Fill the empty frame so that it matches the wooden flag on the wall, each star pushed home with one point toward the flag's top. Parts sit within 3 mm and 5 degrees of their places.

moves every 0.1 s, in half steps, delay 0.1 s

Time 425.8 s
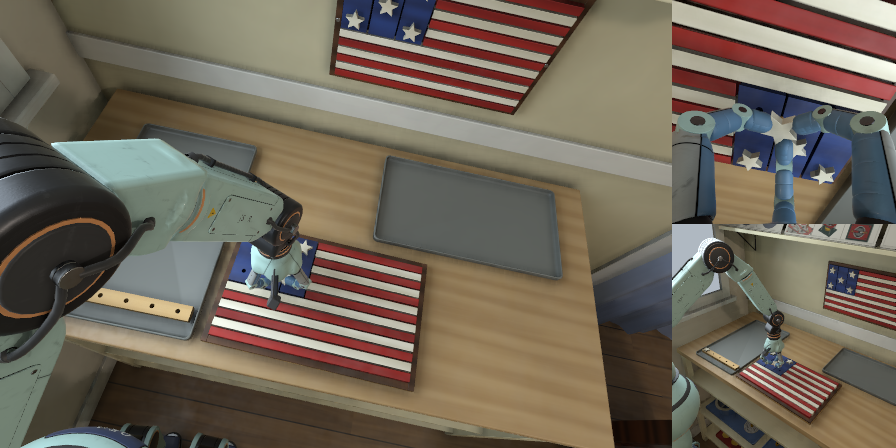C562 R492687317504600497413505548020t500480632i515508631m486508632e457557277

R522514503500502500500
R511512502
hold
R501502498501500498500
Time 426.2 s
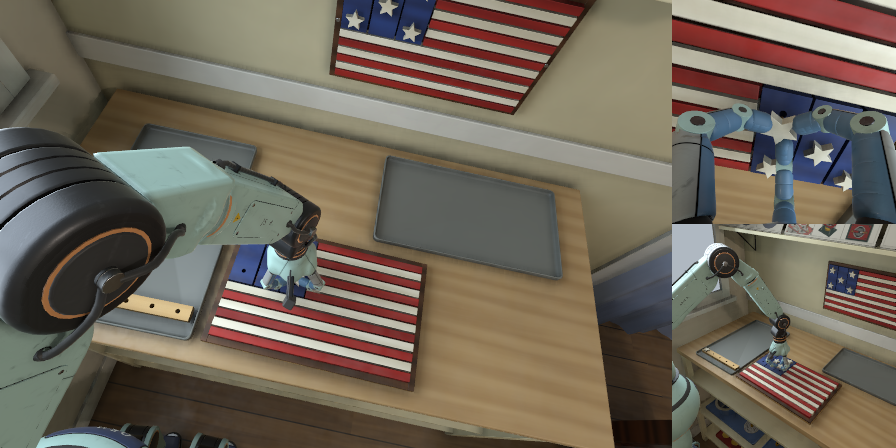C562 R496690317504600496413505550020t500480632i515508631m486508632e459559278

hold
R500500500
hold
R498502499501500503500
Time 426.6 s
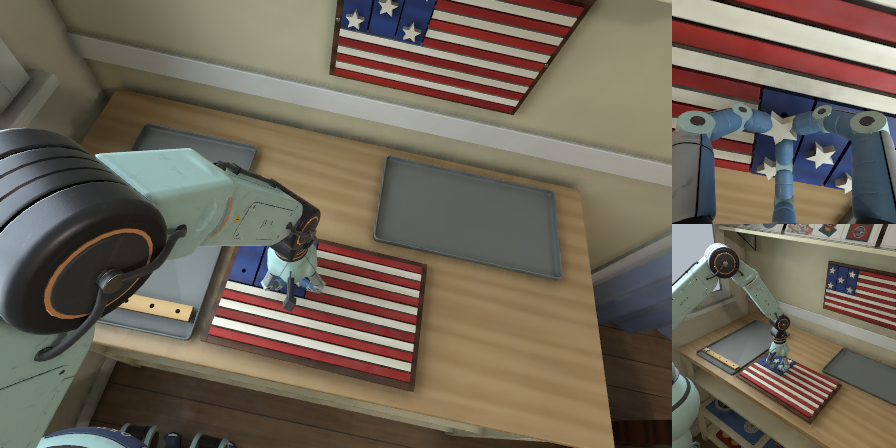C562 R497690317505600497413506550020t500480632i515508631m486508632e459559278

R495504497
R497504498501500503500
hold
hold
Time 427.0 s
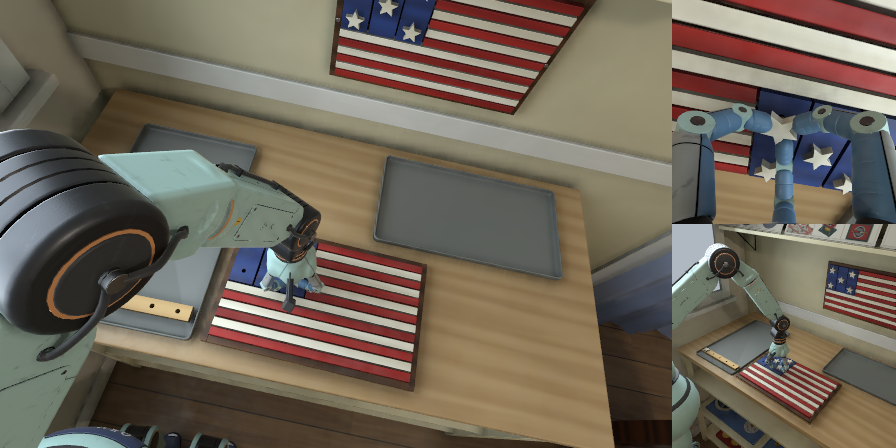C562 R496691317503600497413504550020t500480632i515508631m486508632e459560278

hold
hold
R497502501
R497504501
R500504500
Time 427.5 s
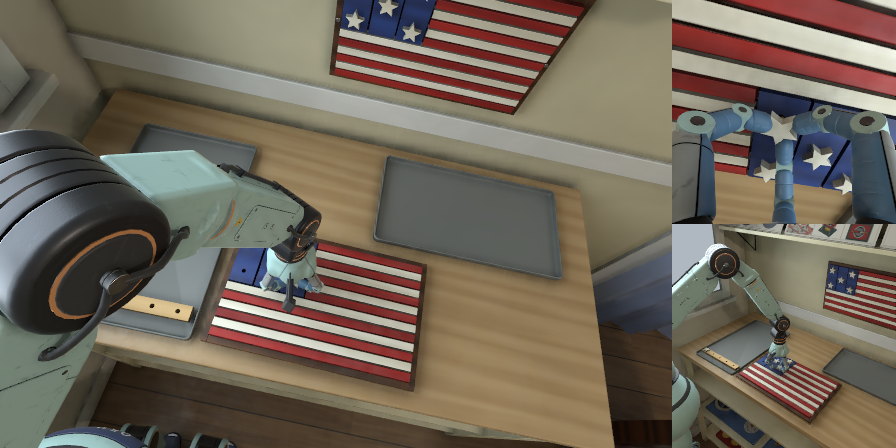C562 R496691317503600497413504550020t500480632i515508631m486508632e459560278

R500506500
R500508500
R500508500
hold
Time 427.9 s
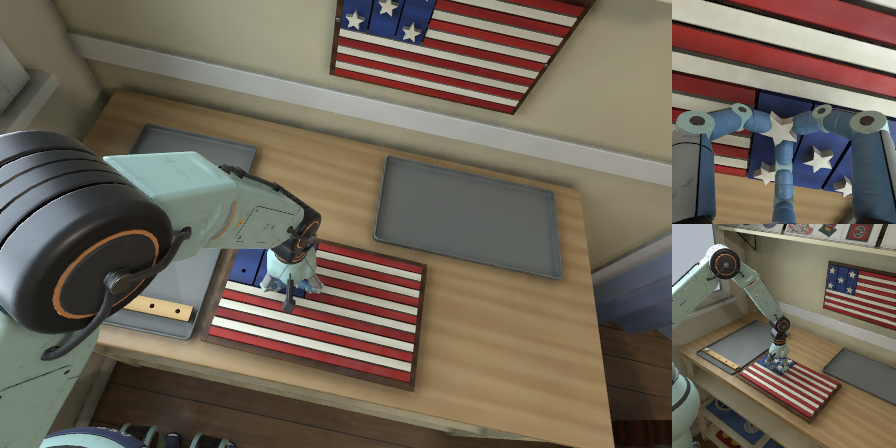C562 R496692317503600497413504550020t500479632i515508631m486508632e460560279

hold
hold
R499500502501500496500
R499500502501500491500
R499500502502500494500
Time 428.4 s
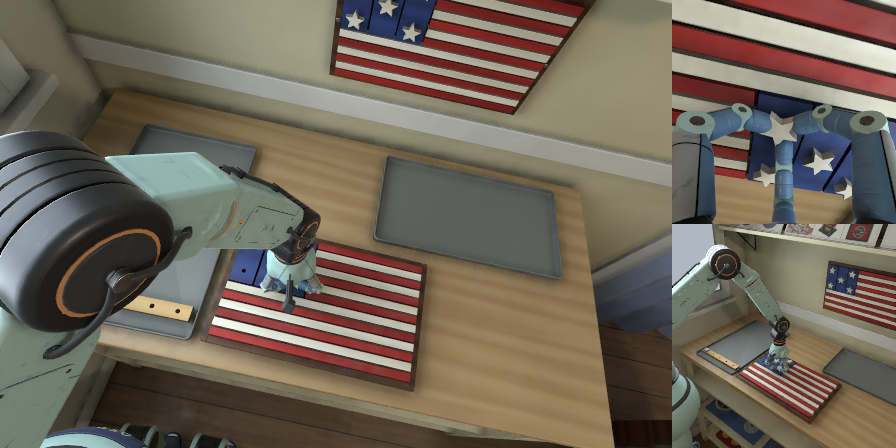C562 R496692317505600497413506550020t500479632i516508631m486508632e459560279

hold
hold
R502502501500502500500
R502504501
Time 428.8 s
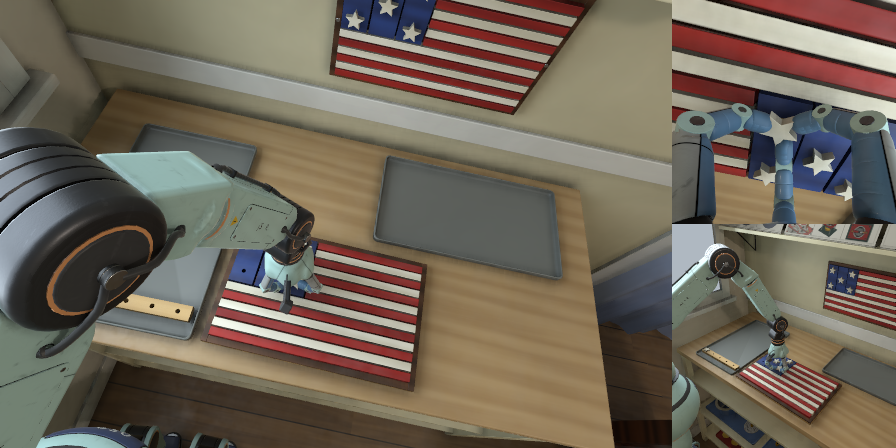C562 R496693317507600498414507550020t500479632i516508631m486508632e459560279

R502506501500502500500
R501506503
hold
hold
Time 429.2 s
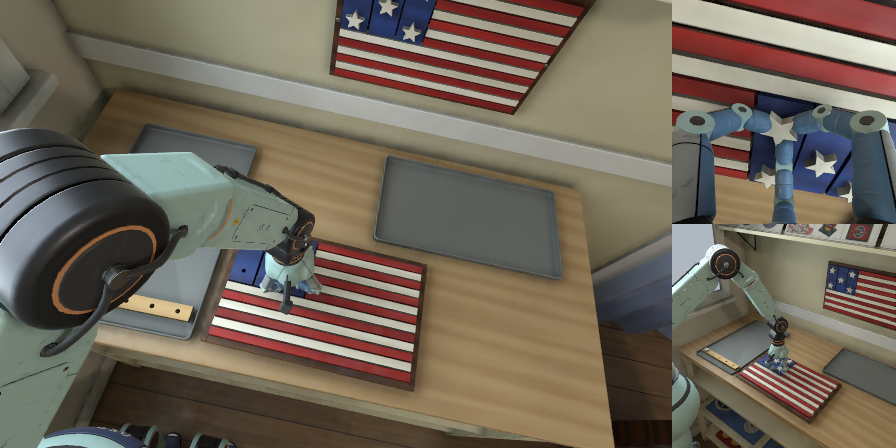C562 R496693317507600498414507551020t500479632i516508631m486508632e459561279

hold
R502504501500502500500
R502506501
R502506501500502500500
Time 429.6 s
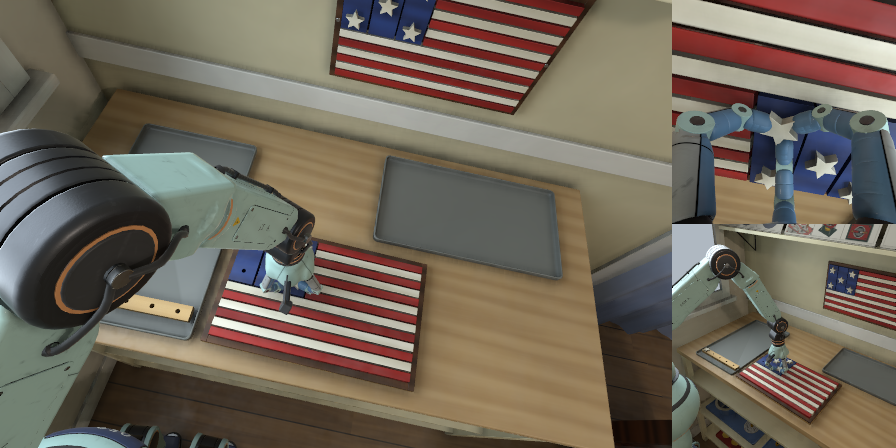C562 R496694317507600498415507552020t500479632i516508631m486508632e459561279

R502506501
hold
R502506501
hold
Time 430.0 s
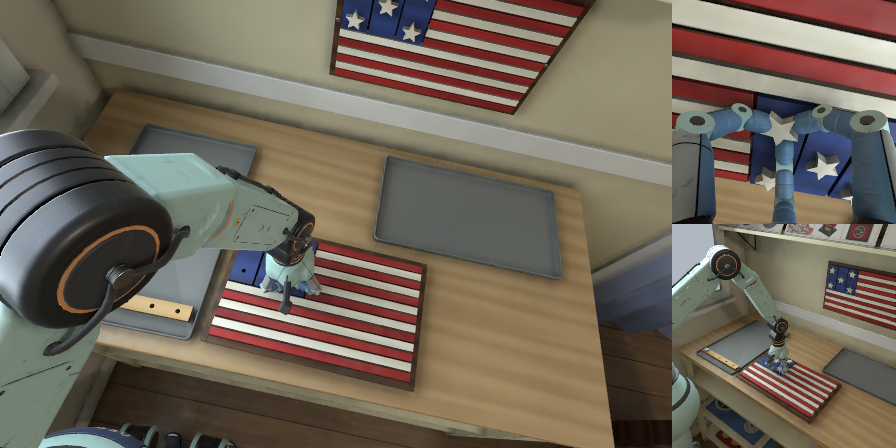C562 R496694317507600498415507553020t500479632i516507631m487508631e459561279

hold
R500502500t500502499i500499500m500498500
R500500500t500500501i499500500m501500500
Rt500498500i502501500m498501500
R500500500t500496500i504502500m496502500
R500494500501500503500
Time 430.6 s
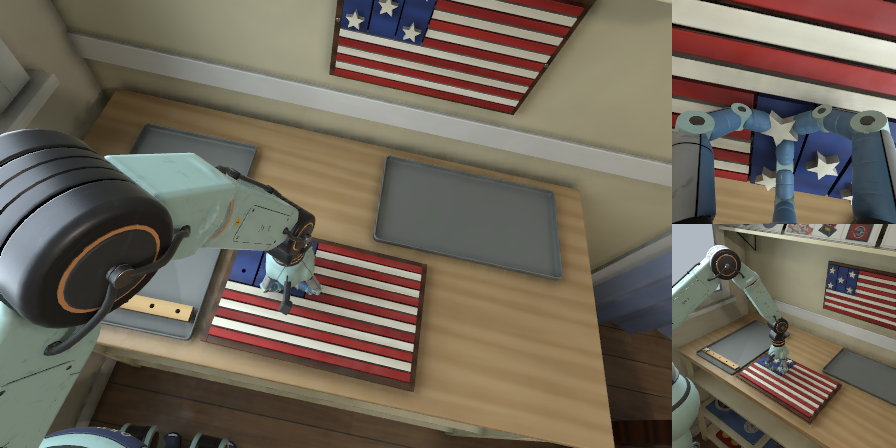C562 R496694317507600498415507553022t500478633i516508631m486509631e459561279

R503486499503500507500
R504484498502500508500i502501501m496502501
R505486496502500508500t500501500i501502501
R503492499503500507500
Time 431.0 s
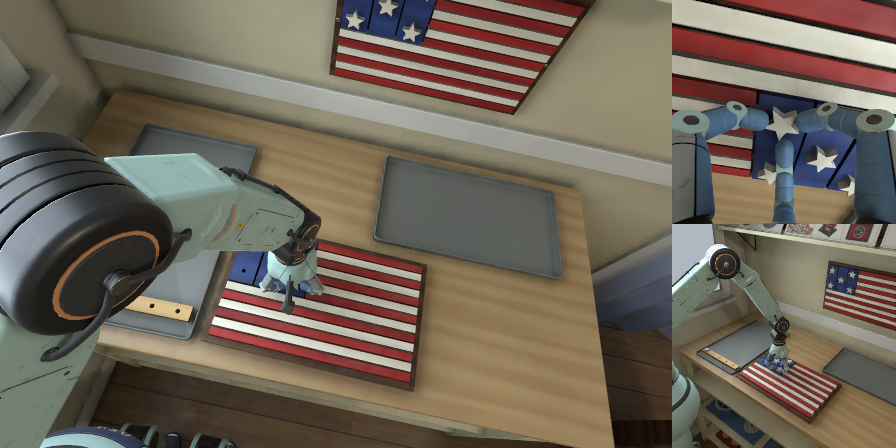C562 R497691317502600499415502553029t500475633i520510631m482511632e460560277

Ri501502501
R500500500500500500500m499500500
hold
Rt500505500i496498500m504498500
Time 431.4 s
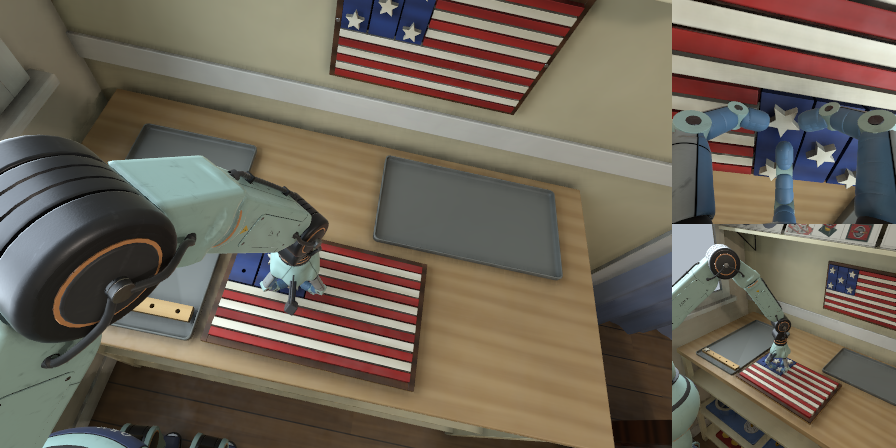C562 R497691317500600500415500553031t500476633i521512632m480512632e461560277

R501500498
R499500497t500505500i496498500m504498500
R499502497t500504500i496498500m504497500
Rt500503500i496498500m504497500
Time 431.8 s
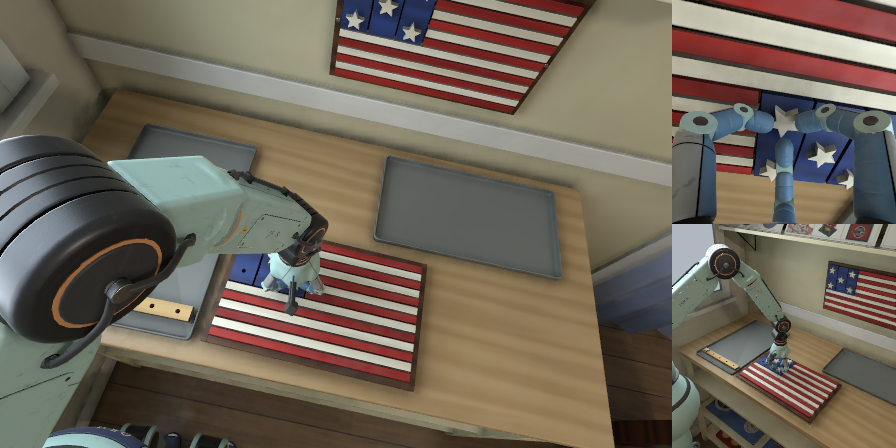C562 R497691316500600500415500553022t500482633i517510632m484510632e461559277

R500506500t500503500i496498500m504497500
R500508500t500504500i496498500m504498500
R499510502t500504500i496498500m504498500
R499514502t500504500i496498500m504498500
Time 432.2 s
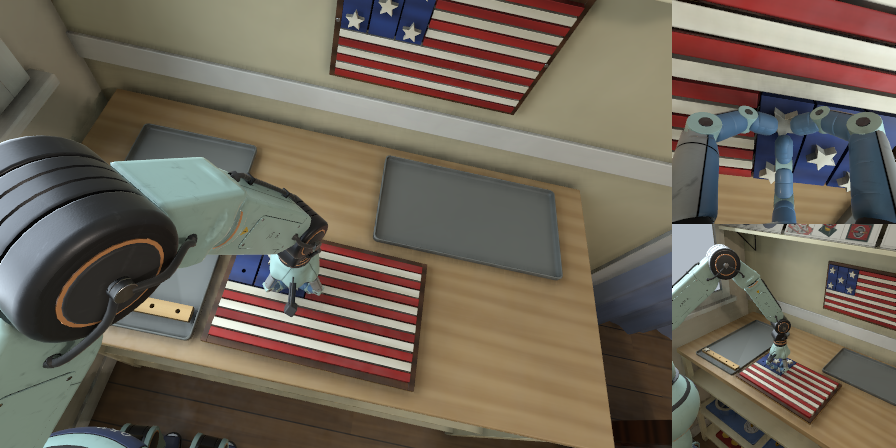C562 R497692316500600500415500553011t500486632i512507632m488507632e461560277

R500518500t500503501i497498501
R500522500t500503501i497498501m503498501
R498528499
R498530499t500502502i498498502m502498502
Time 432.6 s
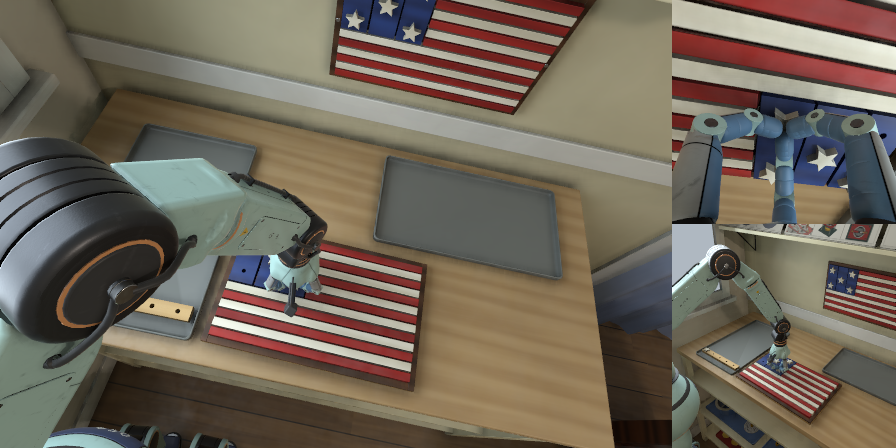C562 R497692316501600501415500553002t500491630i508505630m493504630e461560278

R498530499t500502503i503501503m498501503
hold
hold
Rt500499503m497501503
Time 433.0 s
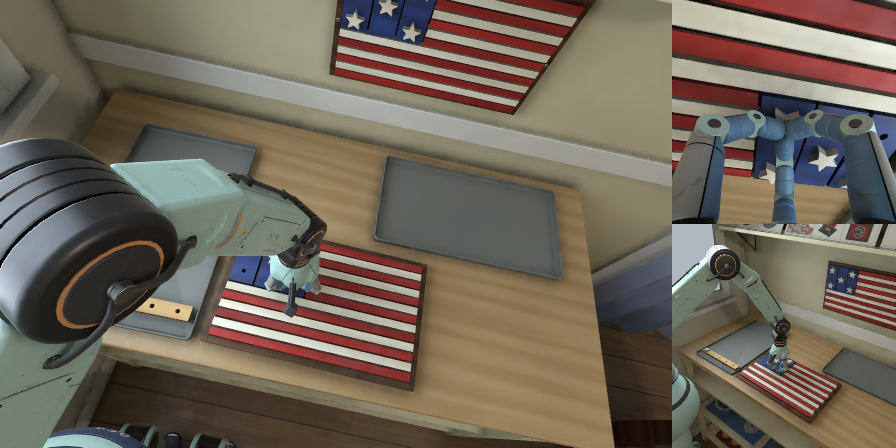C562 R497692316501600501415500553001t500493630i508506630m493505630e461560278

Rt500499501i499498500m501498500
Rt500502499i496496498m505496498
Rt500505498i493495496m508494496
Rt500505499
Rm507495497
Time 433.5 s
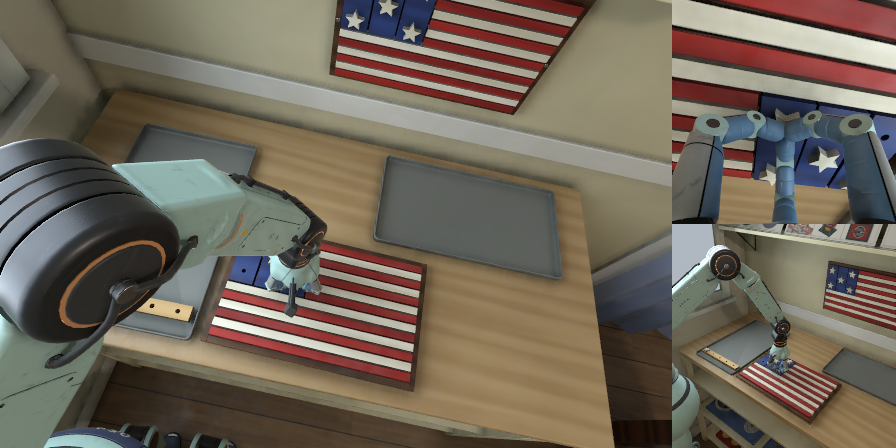C562 R497693317501600501415500553000t500493628i506504628m494505628e461561278

R497518498
R497510498
R497500498
R497494498
